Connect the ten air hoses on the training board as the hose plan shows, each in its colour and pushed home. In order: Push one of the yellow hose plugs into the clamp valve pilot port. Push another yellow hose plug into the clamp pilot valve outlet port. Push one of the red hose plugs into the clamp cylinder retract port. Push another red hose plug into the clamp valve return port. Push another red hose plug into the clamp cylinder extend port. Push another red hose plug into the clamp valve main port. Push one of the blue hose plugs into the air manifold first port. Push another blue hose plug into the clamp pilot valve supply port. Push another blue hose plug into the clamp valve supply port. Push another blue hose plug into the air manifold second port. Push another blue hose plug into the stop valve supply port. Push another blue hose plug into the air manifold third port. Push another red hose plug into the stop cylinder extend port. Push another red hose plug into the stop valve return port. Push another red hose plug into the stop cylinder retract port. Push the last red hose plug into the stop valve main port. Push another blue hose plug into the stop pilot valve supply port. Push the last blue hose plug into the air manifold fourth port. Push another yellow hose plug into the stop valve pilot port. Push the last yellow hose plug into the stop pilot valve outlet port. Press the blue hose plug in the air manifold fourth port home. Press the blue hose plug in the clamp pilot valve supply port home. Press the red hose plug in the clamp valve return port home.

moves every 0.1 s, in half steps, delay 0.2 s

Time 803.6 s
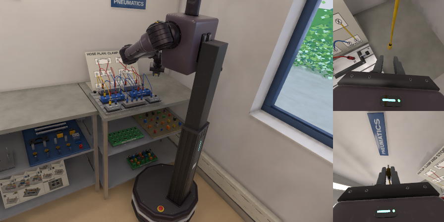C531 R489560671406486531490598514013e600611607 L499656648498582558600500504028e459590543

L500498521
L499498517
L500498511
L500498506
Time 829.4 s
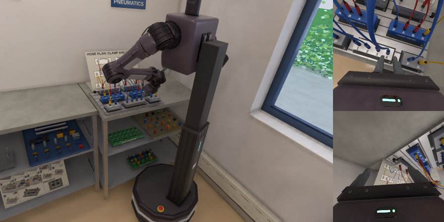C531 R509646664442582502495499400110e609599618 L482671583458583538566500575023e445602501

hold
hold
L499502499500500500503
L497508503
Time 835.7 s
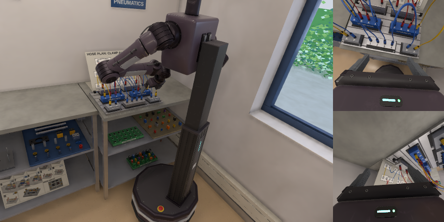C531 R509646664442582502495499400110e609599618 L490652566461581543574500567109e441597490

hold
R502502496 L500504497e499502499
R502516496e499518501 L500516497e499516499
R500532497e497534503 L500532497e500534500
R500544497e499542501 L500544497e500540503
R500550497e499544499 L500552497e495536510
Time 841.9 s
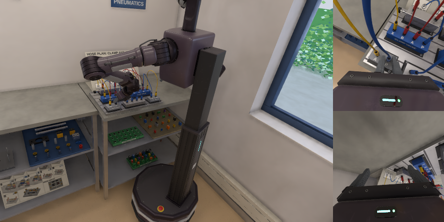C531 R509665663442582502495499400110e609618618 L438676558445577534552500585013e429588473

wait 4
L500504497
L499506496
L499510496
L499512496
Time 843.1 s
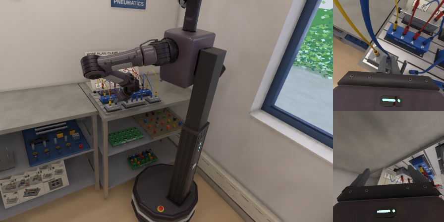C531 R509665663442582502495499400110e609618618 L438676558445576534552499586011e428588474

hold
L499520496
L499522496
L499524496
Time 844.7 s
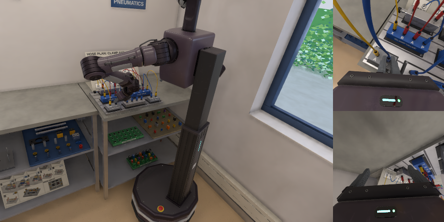C531 R509665664442582502495499400110e609618618 L437676559445576534552500586015e429589473

hold
L507492496
L514480492
L519468485
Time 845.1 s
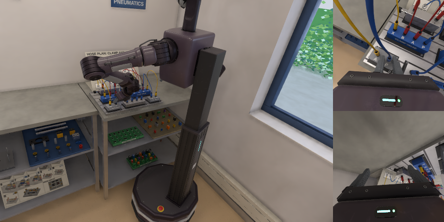C531 R509665663442582502495499400110e609618618 L437676558445576533552500586021e429588473

L524460476499502499500
L514466468494510497500
L499484463488520492500
L483498464485528489500
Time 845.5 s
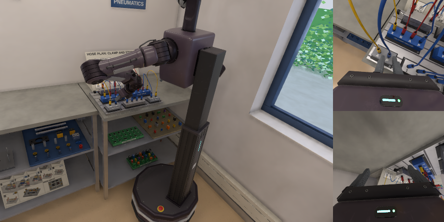C531 R509665664442582502495499400110e609618618 L442669555446577534553500585021e432590467

L473506462486532488500
L468502465491532487504
L466498469496532487500
L463494474502534487500
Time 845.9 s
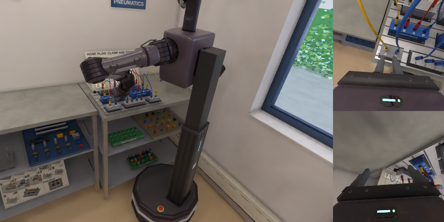C531 R509665663442582502495499400110e609618618 L437668547460585535570504571021e436583454

L460492480506534489500
R501500499 L460488486512534489500
L457482491516532491500
L458480495517530492500
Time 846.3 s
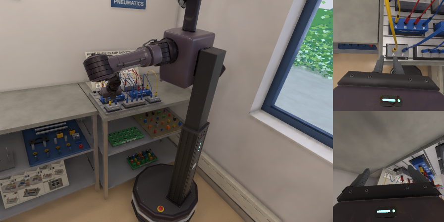C531 R509665663442582502495499400110e609618618 L428667542478586545586495551025e444576442

L460480501519530494500
L464482506523530495500
L467484506524528497500
L468484510523528498500
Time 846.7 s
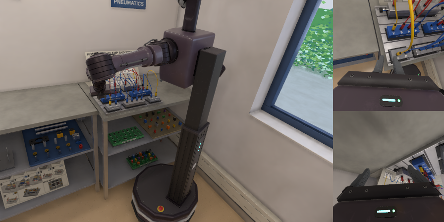C531 R509665663442582502495499400110e609618618 L418663542495580560595485528025e448573438

L470484514523528498500
L471484519524528500500
L471486521524528502500
L475488523521528502500
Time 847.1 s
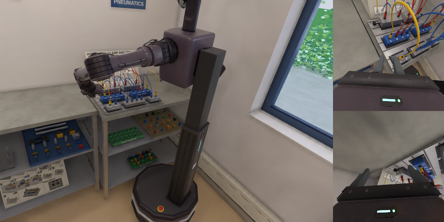C531 R509665663442582502495499400110e609618618 L411660544511568573598480503025e445574441

L479490525521530502500e464512547
L480492526522530504500
L479492527521530505500
L483496529520530504500
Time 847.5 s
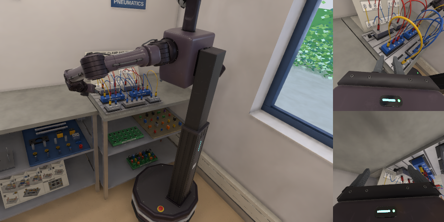C531 R509665663442582502495499400110e609618618 L405658550528555579596484478025e439577449

L485496530517530504500
L489502529515532505500
L493504531515532505500
L500508533511534503500
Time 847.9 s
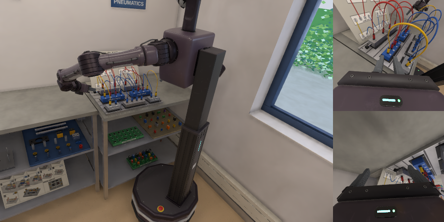C531 R509665663442582502495499400110e609618617 L401657557545545577588491454025e431580463

L506508536508534503500
L511510539506536503500
L515516537501536501500
L522518536501530501500
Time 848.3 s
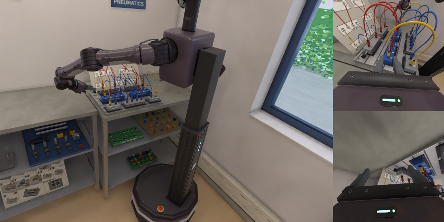C531 R509665663442582502495499400110e609618617 L400659564563540567573498432025e425583484

L533522533500520500500
L534520526500510500500
L532516517
L522510509
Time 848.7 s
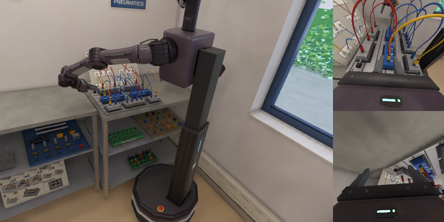C531 R509665664442582502495499400110e609618617 L406664573575540553558498419025e427588504

L511504503
hold
hold
hold
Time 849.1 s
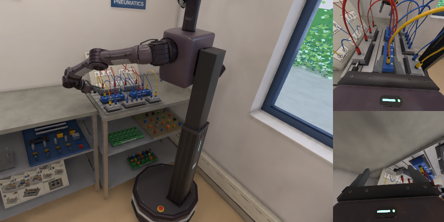C531 R509665663442582502495499400110e609618617 L409666575575540553558499418025e427589505

hold
hold
L504496496
hold
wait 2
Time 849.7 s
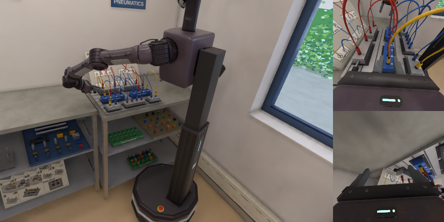C531 R509665664442582502495499400110e609618617 L409666575575540553558499418025e427588505

L503498497500500500497
L506500500
L510500502499500501507
L511500503
L511500503501500501500
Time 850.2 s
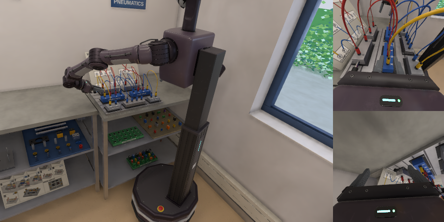C531 R509665663442582502495499400110e609618617 L410666575575540553558499418025e427588505

L511502503
L511502503
L511502503
L511502503
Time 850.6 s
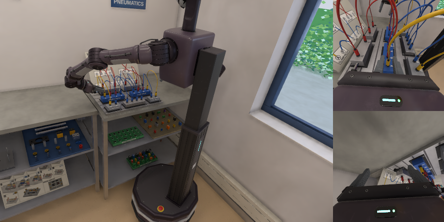C531 R509665663442582502495499400110e609618617 L412666577575540553558499418022e426588504

L511502503
L511502503
L511502503
L510502505
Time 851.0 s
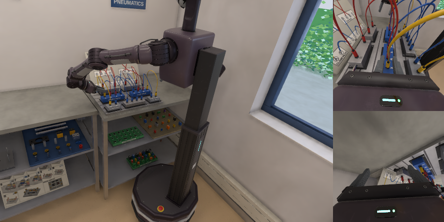C531 R509665664442582502495499400110e609618617 L414667578575540553558499418022e426588504

L510502505
L510502505
L511502503
L511504503
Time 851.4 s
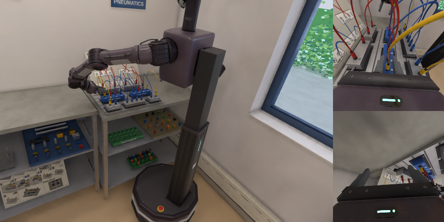C531 R509665664442582502495499400110e609618617 L416668579575540553558499418022e427588504

L510504502
L511504503
L511504503
L510504505
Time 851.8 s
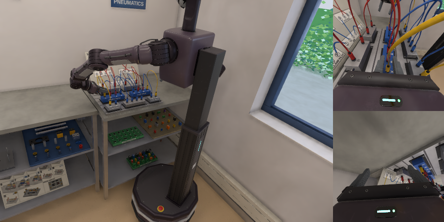C531 R509665664442582502495499400110e609618617 L418669581575540553558499418022e427589504

L508502503
L510502502
L511504500
L511504500
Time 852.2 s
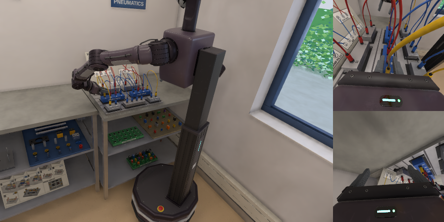C531 R509665664442582502495499400110e609618617 L420670582575541553558499418022e427589504

L510502502
L510502505
L508502506
L507502505
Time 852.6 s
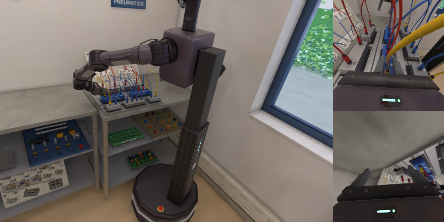C531 R509665663442582502495499400110e609618617 L422671583575540553558499418022e427590504

hold
L503500497
hold
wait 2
L503496497
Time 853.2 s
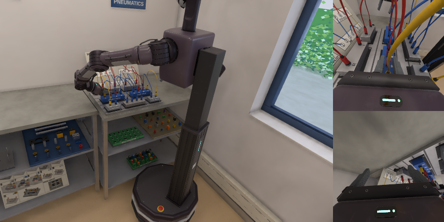C531 R509665664442582502495499400110e609618617 L423672584575540553558499418022e427590504

L504496499500500500477
L503496500
hold
hold
hold
